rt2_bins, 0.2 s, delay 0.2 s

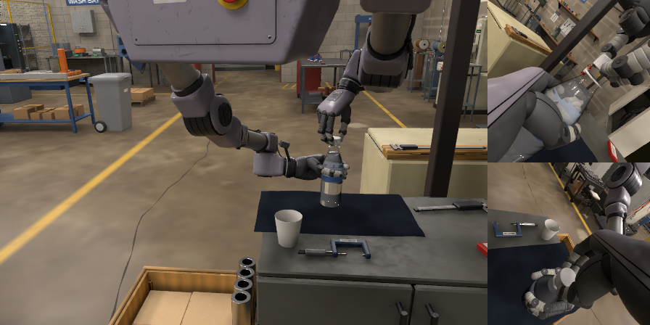R 534 -58 208, 0 0 -100, -86 51 -1, 25, tips 15 27 124, 22 67 125, 5 66 125, -12 43 56, -28 40 51. L 525 -83 115, -22 -97 -14, -97 22 0, 25, tips 15 -26 122, 22 -68 124, 5 -63 124, -13 -72 120, -36 -83 109. Base. Camera -510 -259 515, 85 40 -34, 42 -91 -3

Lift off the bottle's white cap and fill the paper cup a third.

0 128 128 128 128 128 128 229 128 131 127 128 127 128 128 126 128 128 128 128 128 128 128 128 128 128 128 128 128 227 128 128 128 128 128 128 128 128 128 128 128 128 128 128 128 128 128 128
